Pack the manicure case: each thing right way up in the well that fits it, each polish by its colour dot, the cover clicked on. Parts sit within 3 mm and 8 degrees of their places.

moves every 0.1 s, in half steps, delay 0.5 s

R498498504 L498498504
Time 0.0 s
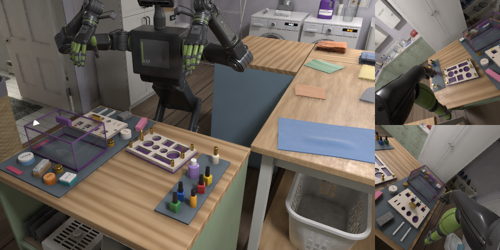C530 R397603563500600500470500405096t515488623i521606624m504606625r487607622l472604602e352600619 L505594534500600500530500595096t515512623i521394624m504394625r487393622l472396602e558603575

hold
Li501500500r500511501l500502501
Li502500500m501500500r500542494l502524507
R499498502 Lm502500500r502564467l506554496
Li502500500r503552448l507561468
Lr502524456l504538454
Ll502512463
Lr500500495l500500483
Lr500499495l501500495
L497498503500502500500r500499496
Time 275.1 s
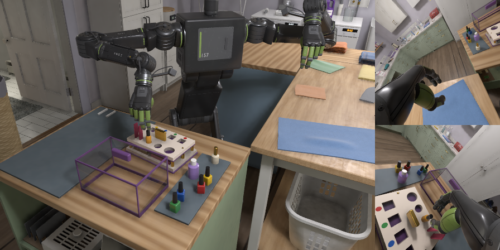C530 R466638490500600500495500400024t515527624i524566625m507566625r490540566l479539559e401585556 L612593533500600499515501599032t515477624i524430625m507430625r490459566l479461560e658586606

R506500500
R515500500500498500500
R525500497
R536498496500496500500i500501500
R547498496500494500500
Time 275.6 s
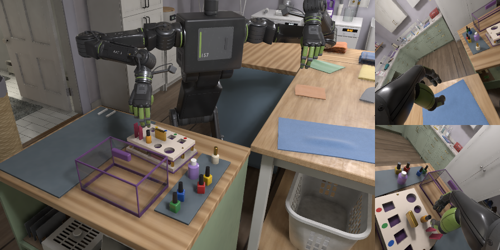C530 R466636490500600500495500400024t515527624i524566625m507566625r490540566l479539559e401585556 L612593533500600499515501599032t515477624i524430625m507430625r490459566l479461560e658586606

R557500493500494500500t500499500m500501500
R569500489498494499500
R579498487498492499500i500501500
R583500487499490502500
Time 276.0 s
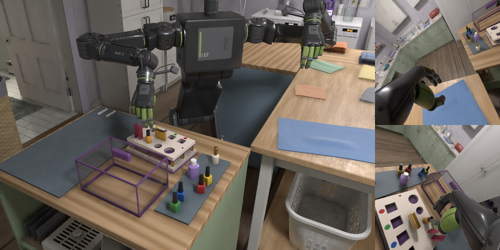C530 R469636490501600500496500400024t515527624i524566625m507566625r490540566l479539559e403586553 L612593533500600499515501599032t515477624i524430625m507430625r490459566l479461560e658586606

R581502488499492502500t500499500m500501500e563524437
R583502488500492500500e566518440
R583500488500490500500i500501500
R584502489500490500500
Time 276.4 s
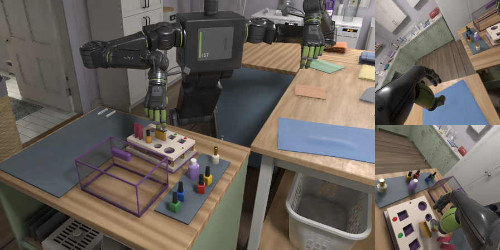C530 R481636487501600500501500400025t515527624i524567625m507567625r490540566l479539559e409593542 L612593533500600499515501599032t515477624i524430625m507430625r490459566l479461560e658586606

R583500488498492499500t500499500m500501500
R583502488498492499500
R577508491500492500500
R561524493500494500500
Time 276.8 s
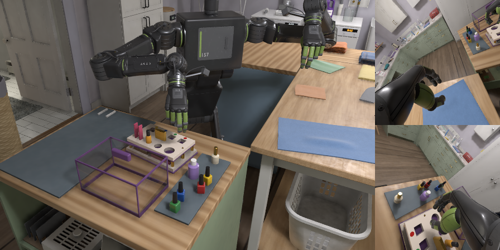C530 R500637484500600500507500400027t515526624i524568625m507568625r490540566l479539559e423598527 L612593533500600499515501599032t515477624i524430625m507430625r490459566l479461560e658585606

R539538494498496499500
R520540499
R506536500e506510502
R501526503e499506502
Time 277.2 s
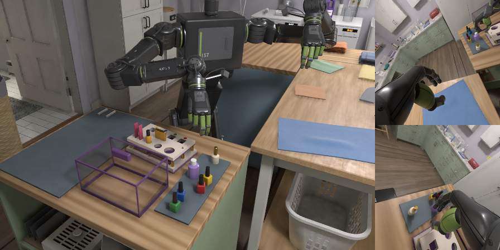C530 R519638481500600500514500401028t515525624i524568626m507569625r490540566l479539559e440603518 L612593533500600499515501599032t515477624i524430625m507430625r490459566l479461560e658586606

R499516502
R497508503500498500500
hold
R497498501
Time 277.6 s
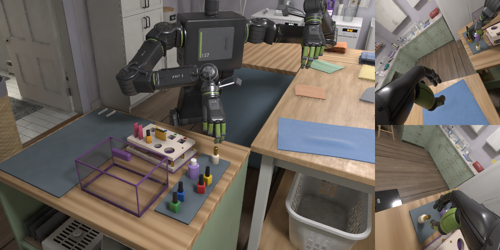C530 R529645480499600500517500402029t515525624i524568626m507569625r490540566l479539559e449607515 L613593533500600499515501599032t515477624i524430625m507430625r490459566l479461560e658586606

hold
hold
R499498502
hold
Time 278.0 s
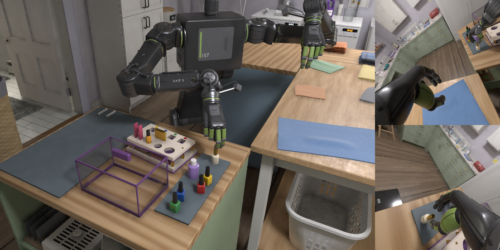C530 R529649480500600500518500402029t515525624i524568626m507569625r490540566l479539559e449608515 L613593533500600499515501599032t515477624i524430625m507430625r490459566l479461560e658586606

R497500501
R496504500
R496510500
R497514501501500498500
R497518501
R496520500
R497516501
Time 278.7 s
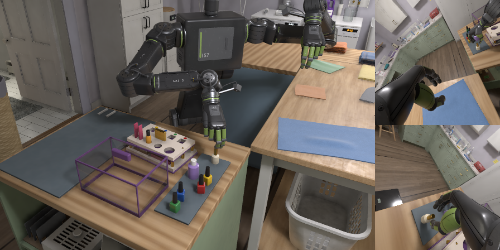C530 R529650480500600500518500402029t515525624i524568626m507569625r490540566l479539559e448608516 L613593533500600499515501599032t515477624i524430625m507430625r490459566l479461560e658586606

R499510502
R499506502
hold
hold
